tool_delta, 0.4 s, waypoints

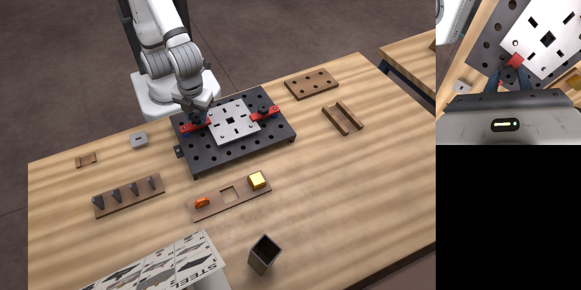R -98 635 527, 1 100 0, 92 -1 -39, 39. Base. Camera 1522, -4 83 55, 100 5 0

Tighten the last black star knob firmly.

R500500499500499598496
